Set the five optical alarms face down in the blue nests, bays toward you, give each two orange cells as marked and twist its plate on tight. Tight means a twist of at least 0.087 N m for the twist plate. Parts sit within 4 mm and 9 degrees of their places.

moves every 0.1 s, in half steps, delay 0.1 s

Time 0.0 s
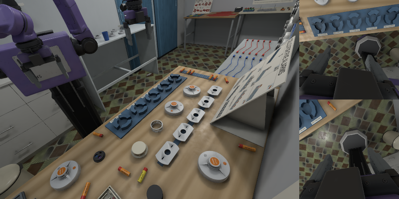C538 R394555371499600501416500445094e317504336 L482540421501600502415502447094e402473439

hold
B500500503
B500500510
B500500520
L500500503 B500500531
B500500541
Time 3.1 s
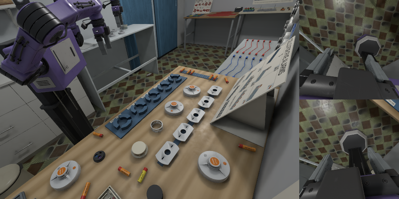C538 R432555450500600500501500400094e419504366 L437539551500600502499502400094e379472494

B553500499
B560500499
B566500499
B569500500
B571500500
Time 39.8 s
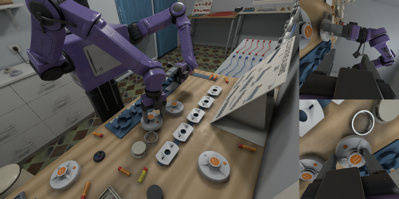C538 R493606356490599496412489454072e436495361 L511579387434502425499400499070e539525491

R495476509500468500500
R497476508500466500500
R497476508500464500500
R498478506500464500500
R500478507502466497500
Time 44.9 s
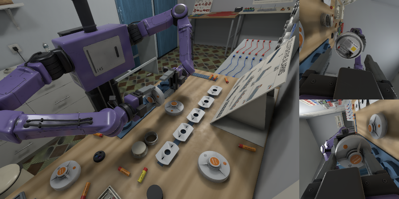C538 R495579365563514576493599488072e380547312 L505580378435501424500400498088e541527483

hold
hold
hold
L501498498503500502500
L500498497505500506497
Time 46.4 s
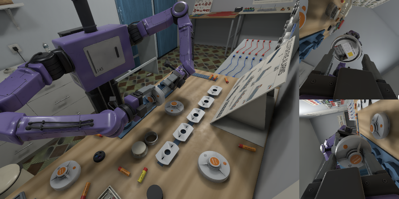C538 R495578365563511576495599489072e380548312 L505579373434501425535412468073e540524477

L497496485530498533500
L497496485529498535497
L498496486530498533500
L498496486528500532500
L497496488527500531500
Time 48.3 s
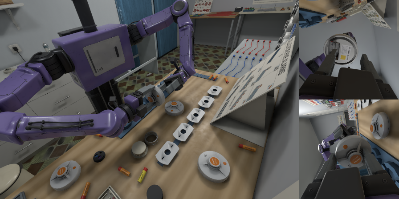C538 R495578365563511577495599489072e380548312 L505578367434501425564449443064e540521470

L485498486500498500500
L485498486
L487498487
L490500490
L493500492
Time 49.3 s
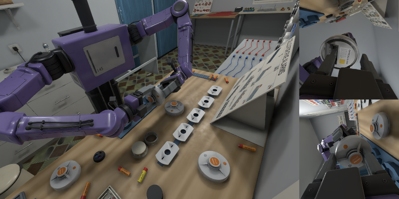C538 R495578365563511577495599489072e380548312 L501578363435501424565449443064e540522468

hold
hold
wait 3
R499500502500500500518
hold
hold
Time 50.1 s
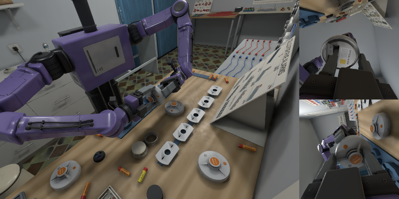C538 R495578365564511576496599489077e380548312 L501578363434501425565449443053e540522467

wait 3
R497500498
R492500494
R484498485
R475496476
R468496466499500502500
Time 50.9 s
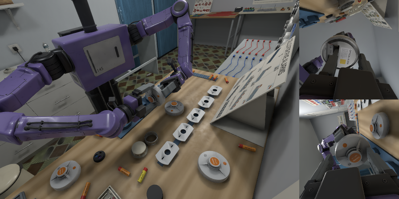C538 R494578364564511576495599489090e377548312 L501578363435501424565449443053e540522468

R465498463498500503500
R472498471 L497500500e510526520
Re482502504 Le517554541
L500500500499500502500e519576555
Le514580557
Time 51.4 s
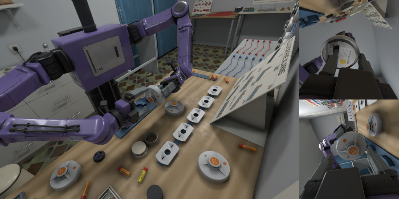C538 R488578358564513576494599488090e372546313 L501578363434501425565449443053e541525470

Le510580553
L502498501e506576548
Re503494500 Le501574541
Le496572538
Le494570531
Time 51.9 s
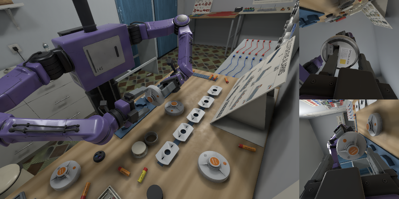C538 R488578358564513576494599488090e372547313 L501578363434500425565449443053e543541480

Le491566528
Le489564524
R492500491498500503500 Le490554520
R474504478494502508500 L503500500
R455506463488504516500 L500500500504498498500
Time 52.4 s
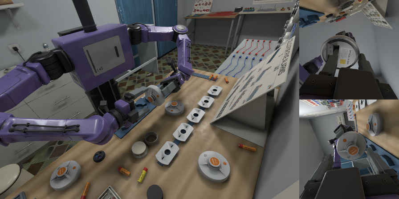C538 R488578358564513576494599488090e372547313 L501578363434500425565449443053e541554486

R441510455483506522500 L494500501508498496500
R434512452479508527500 L489502501516496492500
R432514450474508530500 L485506503521494489500
R431516449472510534500 L484510505528492486500
R429516451470510535500 L481514508535490484500
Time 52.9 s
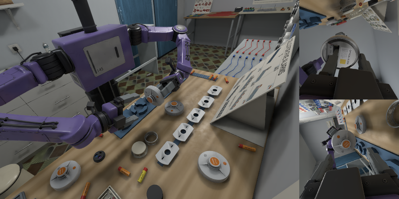C538 R477580349564531570479595477090e360542316 L500578363436508423564451441053e541552487

R427516451472510536500 L480514510539490482500
R428516452472508536500 L478514509540488480500
R429518451472508536500 L480514510541488479500
R431518449472508536500 L479514511541488479500
R429516451472510536500 L482512514541488479500
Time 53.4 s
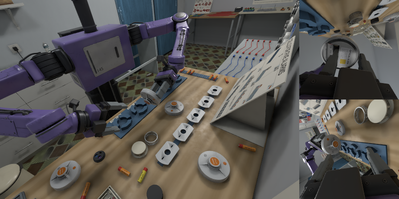C538 R462584338556562555453579460090e347541323 L495582365446538425564461434053e541528482

R428514452470510535500 L481512515541488479500
R425514453470510535500 L482510514541488479500
R423514449470510535500 L482510514541488479500
R423514449472510536500 L485510513541488479500
R425512447472508536500 L483510515541488479500e391382429
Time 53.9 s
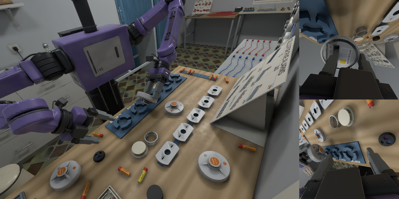C538 R447587327542583537433556451090e340544327 L491584367459566437565473429053e527498468

R426512448472508536500 L484510518541488479500e383398433
R425510450472508536500 L482510517541488479500e377414433
R424512451473510535500 L482510517541486479500e372430437
R424514451476508532500 L482508517541486479500e370444440
R421520452479506527500 L484508518540488478500e370458446
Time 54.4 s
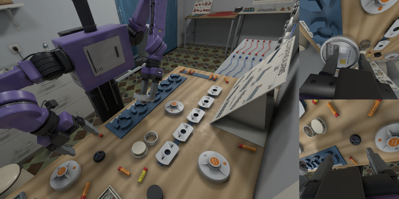C538 R433590318523595519420530448090e338545329 L488586370473585455568483428053e508482457

R424526451483504522500 L483506519540488480500
R425530453488504516500e470514530 L480506520540488480500
R430534454 L480504520540488480500
R435534457 L481508518537490481500e416504458
R442530463498500503500 L483512515533490483500e445510460
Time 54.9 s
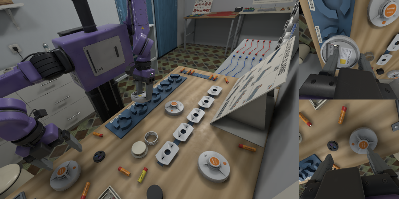C538 R418595308510599507415513448090e333548335 L484588374489597480573494432053e482476446

R454524472 L481518511528492486500e474516462
R467518480 L483524509522494491500e491518465
R481512488 L484528508515496494500e502518471
R489506494 L485528506e507514475
L486526505e507510480
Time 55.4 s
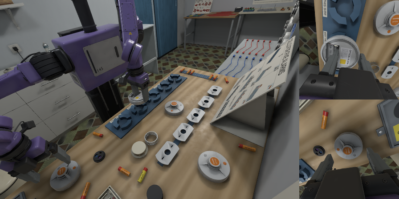C538 R408600301509599506415511448090e329550339 L480593376499600500576501435053e476480437

L489520501e504506488
L493514502
hold
hold
hold
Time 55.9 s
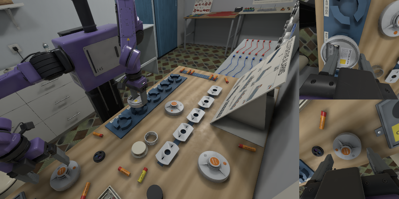C538 R408601301509599506415511448090e329550340 L478596376499600500576501436053e476481436

hold
Le512500501
Le524502501
Le534504501
L500502500
L500508500
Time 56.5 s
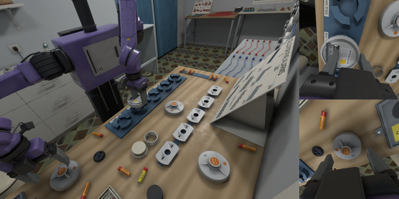C538 R408600301509599506415511448090e329550340 L478596376499600500576501435053e480481436

L499516502
L498522503
L499528504
L500530503
L502530501
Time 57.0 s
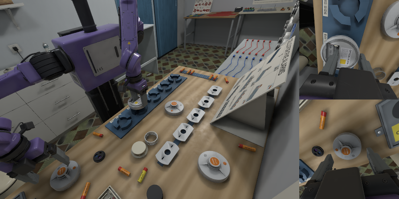C538 R408600301509599506415511448090e329550340 L478600377499600500576501436053e480483434

L500526500
L500520500e511510489
L502514501e515508494
L502510501
hold
